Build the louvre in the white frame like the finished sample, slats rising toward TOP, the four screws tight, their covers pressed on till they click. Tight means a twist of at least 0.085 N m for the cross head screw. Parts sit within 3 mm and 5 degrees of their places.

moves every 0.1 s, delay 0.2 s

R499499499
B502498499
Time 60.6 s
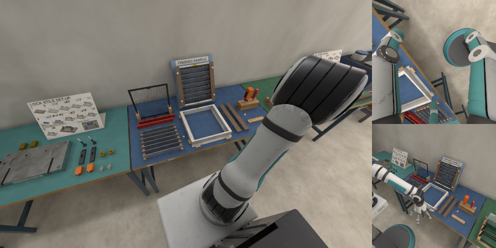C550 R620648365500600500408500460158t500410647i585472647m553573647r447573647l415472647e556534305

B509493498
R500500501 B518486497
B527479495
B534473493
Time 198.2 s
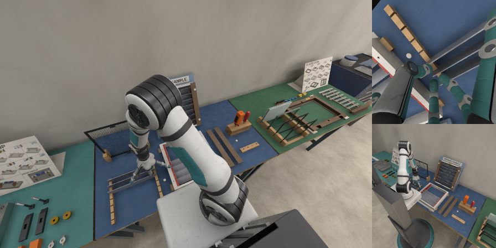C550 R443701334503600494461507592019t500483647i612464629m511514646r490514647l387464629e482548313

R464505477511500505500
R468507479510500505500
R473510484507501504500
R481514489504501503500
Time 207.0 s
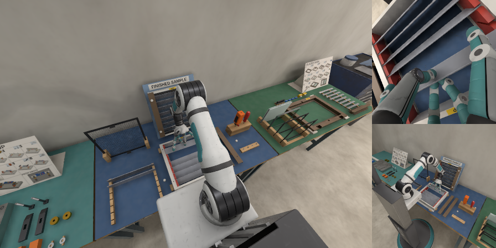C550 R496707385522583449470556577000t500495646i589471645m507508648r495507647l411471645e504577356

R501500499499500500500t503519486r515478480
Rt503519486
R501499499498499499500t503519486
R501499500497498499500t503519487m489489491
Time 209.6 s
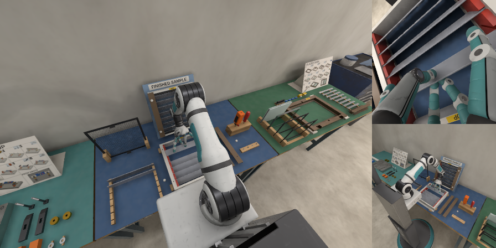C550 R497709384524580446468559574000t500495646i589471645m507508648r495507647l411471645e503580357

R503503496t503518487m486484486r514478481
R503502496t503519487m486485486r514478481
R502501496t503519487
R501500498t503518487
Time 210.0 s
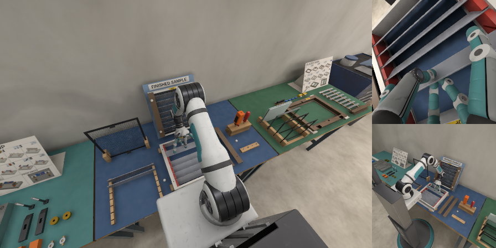C550 R498711382524580446468559574000t500494646i589471645m506507647r495507647l411471645e504580357

Rt503518487
Rt503518487
Rt503519487
Rt503519487
Rt503518487
Rt503518487r513478481
R501499499t503518488
Rt503518488
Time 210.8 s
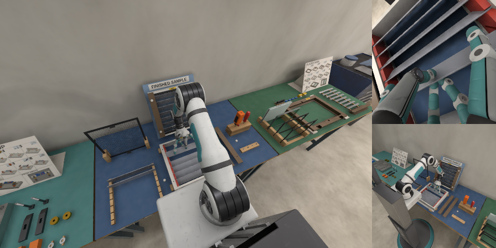C550 R498712381524580446468559574000t500494646i589471645m506507647r495507647l411471645e504580357

R501500498500499499500t503519487
Rt503519487
R501501497t503519487
R502502496500500499500t503519487r513478481
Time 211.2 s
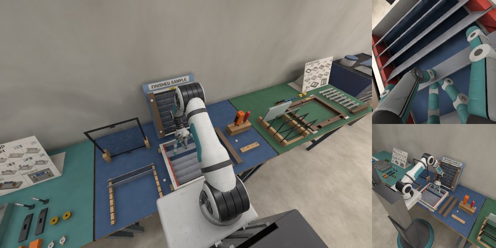C550 R498712381525580446468560574000t500494646i589471645m506507647r495506647l411471645e503580357

R502503495t503519487
R502503495t503519487
R503503496t503519487
R503502496t503519487
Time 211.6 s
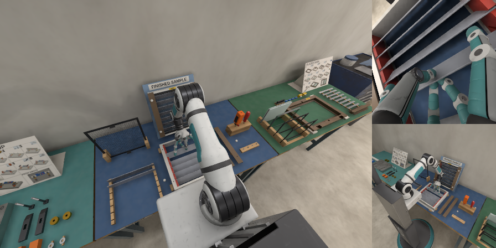C550 R499713380526580446469560574000t500494646i589471645m506507647r495506647l411471645e503580357

Rt503519487
Rt503519487
R501499498t503518487
Rt503519487
Rt503519487
Rt503518488r512477481
Rt503516490m488487489r511480484
Rt501507496m495494496r505491494
Rt500500499m500501500r500501500
Rt500499500
Rm500500499r500500499
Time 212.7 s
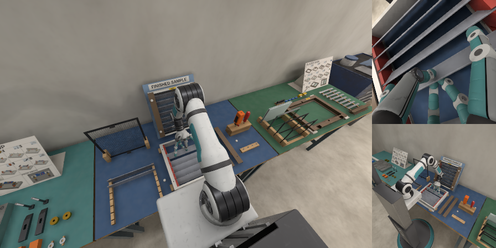C550 R499714379526580446469560574000t500494646i589471645m506507647r494507647l411471645e503581357

Rt500499500m500500499r500499499
Rt500498500m501500499r499500499
Rt500493500i506498497m502503499r497503499l494498497
Rt500492500i513496492m503504499r495506499l487496493
Rt500493500i516495491m503505499r495506499l487496492
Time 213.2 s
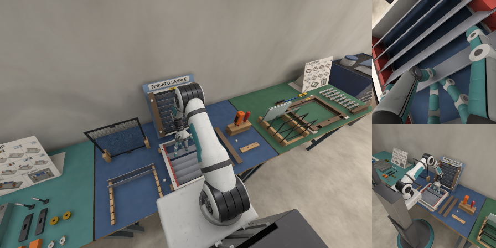C550 R499714379526580446469560574007t500491646i589471645m508510648r493510647l411471645e503581357

Ri515495490m502503500r497503500l487496492
Ri512497491m500501500r500501500l489496491
Ri505499495l490496492
Ri506498494
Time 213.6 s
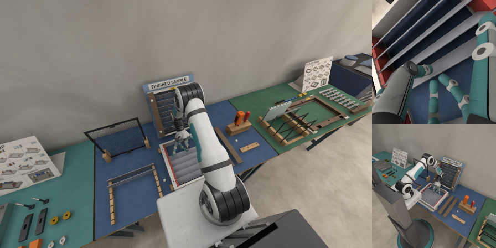C550 R499714379526580446469560574020t500483646i607465635m511514646r489515646l396466636e503581357

Ri504499496
Ri505498495l498500498
Rl499500499
hold
R500496500
R499491501i502499498
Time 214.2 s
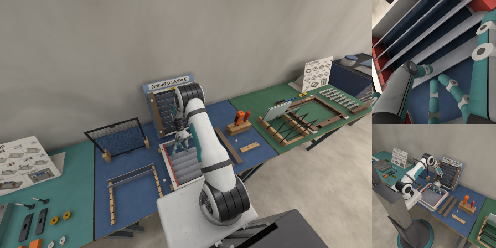C550 R499714379526580446469560574019t500483646i608465633m510514646r490515646l388464629e503581357

R495486499
R490482496502500501500
R481482489504500503500
R473484482507500504500
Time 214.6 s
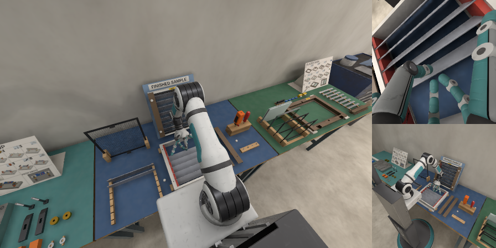C550 R497710379526580446469560574019t500483646i608465634m510514646r490515646l387463629e502578356

R466487476509501504500
R462488472510501505500
R461488470511501506500
R461487470511500506500
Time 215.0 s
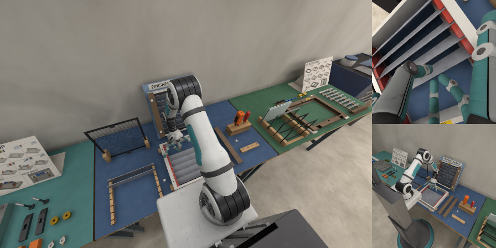C550 R485704371521587455466549580019t500483646i608465634m510514646r490515646l387463629e498567348

R461488470511500506500
R461491470510501506500
R462494472510501506500
R463497473509500505500
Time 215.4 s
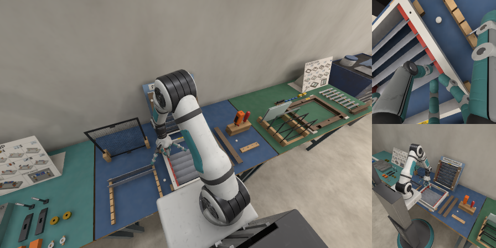C550 R467700359514595471463532587019t500483646i608465634m510514646r490515646l387463629e492556335

R463500475509500504500
R464502477509500504500
R463503478508500505500
R463504477508500505500
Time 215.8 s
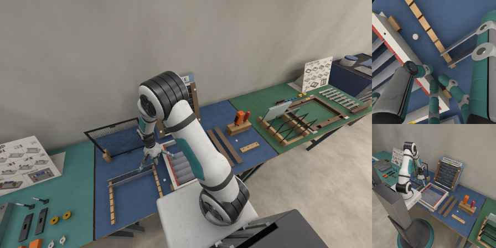C550 R450699348508598485462517591019t500483646i608465634m510514646r490515646l387463629e486551323

R463504476509500504500
R463504476509500504500
R463505477508500505500
R465506479508500504500
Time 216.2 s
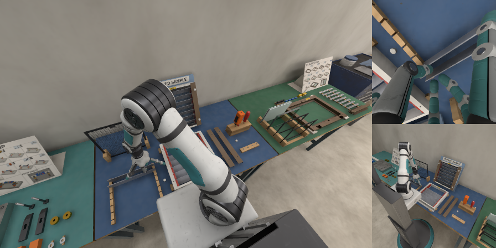C550 R434702339502600498461503592019t500483646i608465634m510514646r490515646l387463629e478551314

R471509482506500503500
R477511485505500503500
R486514490
R491515494
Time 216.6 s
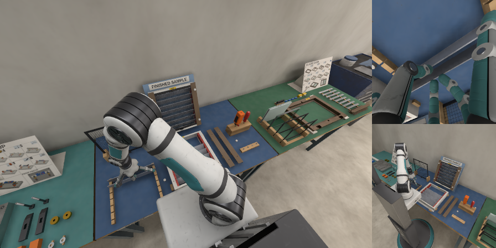C550 R419705331498600508461492592019t500483646i608465634m510514646r490515646l387463629e471555307

R496514497500500501500
R499511498
R501509499
R502509499
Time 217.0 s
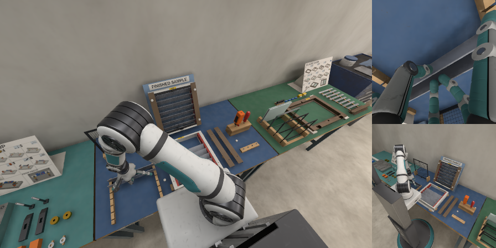C550 R415712329496599510461490592019t500483646i608465634m510514646r490515646l387463629e465560305

R501507500
R501505500
R501503500
hold
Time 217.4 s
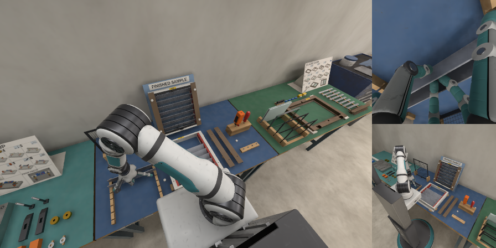C550 R415716329496599510461490592019t500483646i608465634m510514646r490515646l387463629e463563306

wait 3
Rt500502500i505499495m499498500r501499500
Rt500504500m497496500r502497500
hold
Rt500504500m497496500r502497500
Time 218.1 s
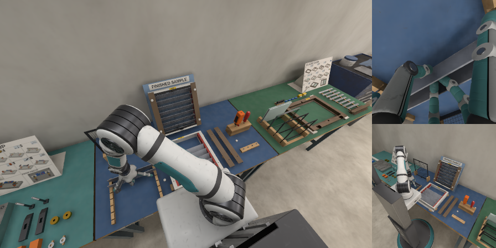C550 R415716329496599510461490592018t500483646i608465634m510514646r490515646l387463629e463564306

Rt500504500m497496500r502497500
Rt500504500m497496500r502497500
Rt500504500m497496499r502496500
Rt500504500m496494502r503496500
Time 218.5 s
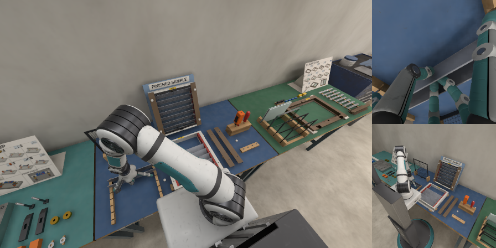C550 R415716329496599510461490592009t500488646i608465633m507509647r492512646l387463629e463564306

Rm499499499r503496500
Rt500499500r504496500
Rt500503498m495494496r503497498
Rt500511493i502499498m490487493r507492493l504501503
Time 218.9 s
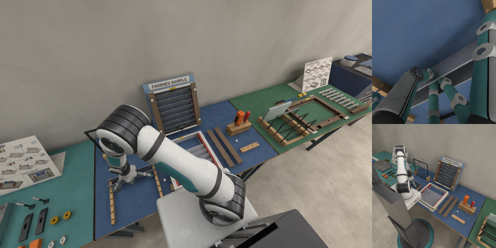C550 R415716329496599510461490592004t500492647i608465633m506508651r493509647l387463629e463563306

Rt500519488i499500501m486482489r511487488l506502505
Rt500522485i496501503m484479485r513485486l506502505
Ri495502504m485480485l506502505
R502497499t500520486i495502504l506502505
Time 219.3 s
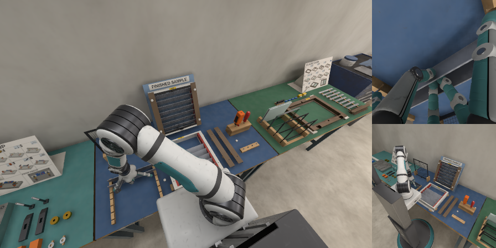C550 R415716329496599510461490592001t500492646i608465634m505506649r493507647l390464631e463564306

R501494499i494502504l506502504
R501490499i494502504m485480484l506502504
R501486498i496501503l506502504
R502483499i495501503r512486488l507502504
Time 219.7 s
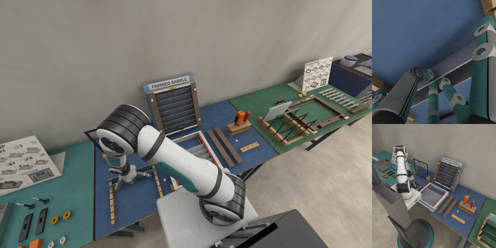C550 R415715329496599510461490592000t500493646i602467638m505506650r494506646l397467637e463563306

R502479500i497501502l507502504
R504476502i499500500m485479484l507502504
R509475507498500499500i500501500
R517479514495500498500i499500500l505502503
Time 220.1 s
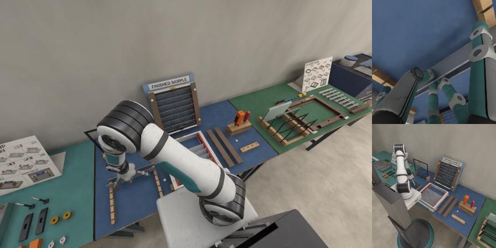C550 R415709329496599510461490592000t500493646i596469642m505506650r494506646l405469641e466558305

R526485524492500496500i497501501
R533490531489500495500
R535494535487500495500i496501502m485479483
R536496535487500495500i496502502
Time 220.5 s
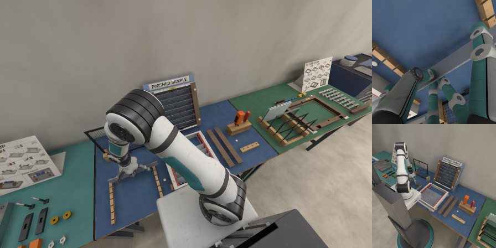C550 R422700335499600503461497592000t500493646i595469643m505505650r494506646l410471645e473553309

R538497535487500494500
R538497534487500494500
R538497533488500494500
R537497532490500495500
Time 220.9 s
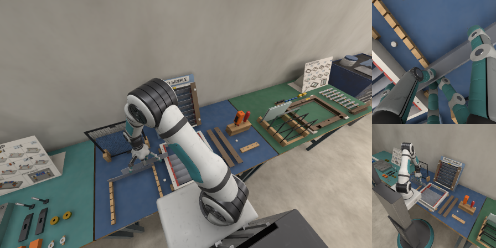C550 R437699349507598484462518591000t500493646i590471645m504505650r494506646l411471645e480554321

R537499530493500496500
R536500529495500497500
R535500528496500498500t500519487m485478483r511486488
R535501528496500498500
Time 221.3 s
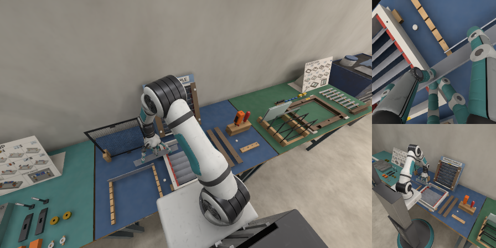C550 R453698362513594469463534587000t500493646i590471645m504505650r494506646l411471645e486559333

R535503528496500498500
R535504529497500498500
R536503529497500497500
R536502529497500497500
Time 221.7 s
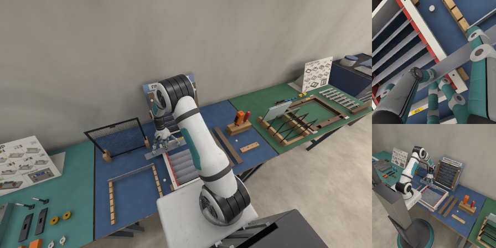C550 R467699375515591462465541584000t500493646i590471645m504505650r493506646l411471645e492564342

R535502529497500498500
R532502526497500498500
R527504521497500498500i499500500m485478482
R522506515
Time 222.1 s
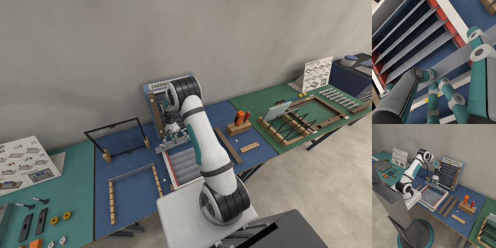C550 R482700387518589458466546582000t500493646i590471645m504505650r493506646l411471645e499570350

R515507508
R509507503
R505507500
R503507499
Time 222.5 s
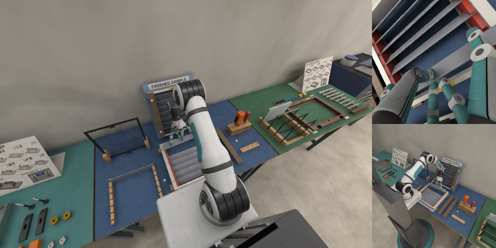C550 R491703394520587455467549581000t500493646i589472645m504505650r493506646l411471645e503575355

R501505499
R501502499m485477481r511487489
R501500499t499518488
hold
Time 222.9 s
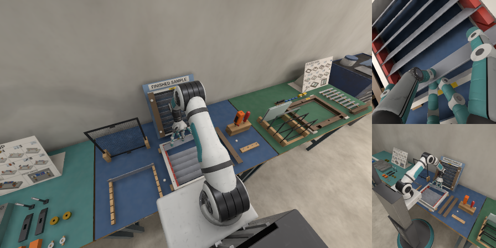C550 R493706394520587455467549581000t500493646i589471645m504505650r493506646l411471645e503577356

hold
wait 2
R501499499499500500500
hold
R501500500498501501500
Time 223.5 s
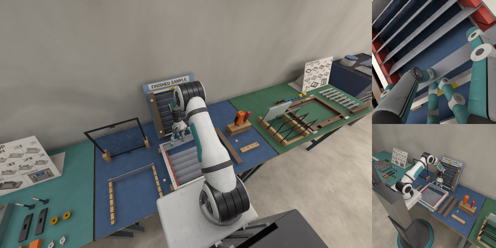C550 R493707394520587455467549581000t500493646i589471645m504505649r493506646l411471645e503577356

R500500501498501502500
R501500501498501502500
R501499500498501501500
R501500499498501501500
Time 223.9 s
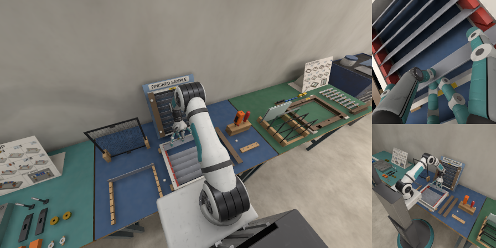C550 R492707394518586453467551580000t500493646i589471645m504505649r493506646l411471645e504579357

hold
R501500499t499518488m485476481r510487490
R501500499t499518488m485476480
Rt499518488
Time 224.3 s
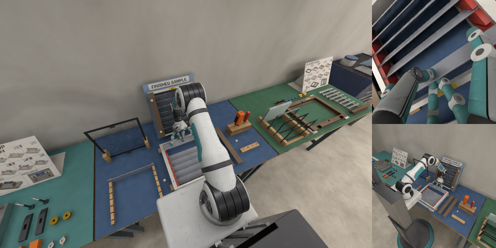C550 R492707394517585451467552579000t500493646i589471645m504505649r493506646l411471645e504580358

Rt499518488
Rt499518488
Rt499518488
Rt499518488
Rt498518488
Rt498518488
Rt498518488
Rt498518488m485475480r510488490
R501499499499500500500t498518488
R501500498t498518488
R502501497t498518488
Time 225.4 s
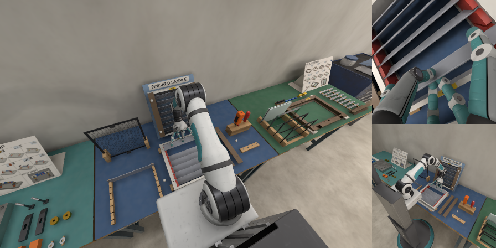C550 R492708394517585451467552579000t500492646i589471645m504505649r493506646l411471645e504580358

R503501497500501501500t498518488m485475479
R503501497t498518488
R503502497500500500500t498518488
R502502497t498518488
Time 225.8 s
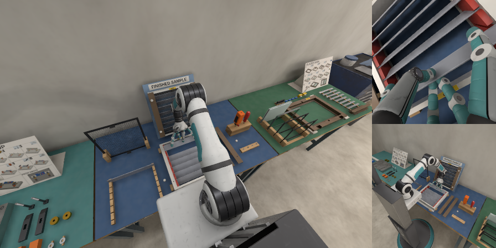C550 R493708393516585450468552579000t500492646i589471645m504505649r493506646l411471645e505581358

R502502497t498518488
R502502496499500500500t498518488
R502503496t498518488
R502503497t498518488
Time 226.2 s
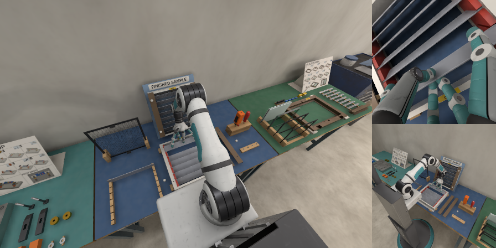C550 R494710392516585450468553578000t500492646i589471645m504505649r493506646l411471645e505581358

R502502498499500499500t498518488
Rt498518488
R501499499500500500500t498518488
Rt498518488
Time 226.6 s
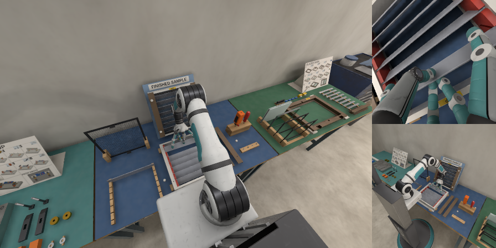C550 R494711392517584448468554578000t500492646i589471645m504505649r493506646l411471645e505582359

Rt498518488
Rt498518488m484474478
Rt498517488
Rt498517488
Rt498518488
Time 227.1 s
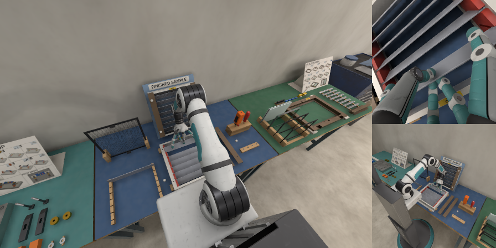C550 R494711391517584449468554578000t500492646i589471645m504505649r493506646l411471645e505582359

R501500498t498518489
R501501497t498518488r509489491
R501502497499500499500t498518488
R502502497t498518488
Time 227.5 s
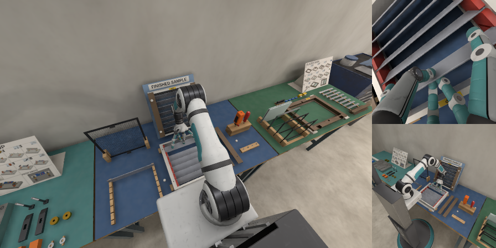C550 R494711391517584449468554578000t500492647i589471645m504505649r493505646l411471645e505582359

R502503496t497518488
R502502496t497518488
R502502497t497518488
Rt497518489
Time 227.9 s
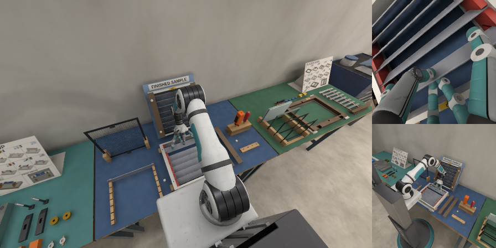C550 R494713390517584448469555577000t500492646i589471645m504505649r493506646l411471645e505583359

Rt497518489
Rt497518489m484474478
Rt497518488
Rt497518488
Rt497518488
Rt498513492m488479484r507491494
Rt499505497m496492495r502497498
Rt500499500m500500499r500501500
Rm501501499
Rt500499500m501501498r500500499
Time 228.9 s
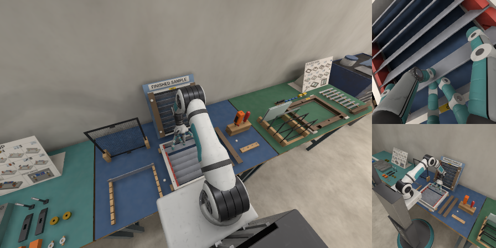C550 R495713390517583448469555577001t500492647i589471645m505505650r493506647l411471645e504584359

Rr499500499
Rt500497499i502499499m501502497r498502499l498499499
Rt500493499i509497495m504507497r496506499l491497495
Rt500491500i513496493m506509498r496508500l487496492
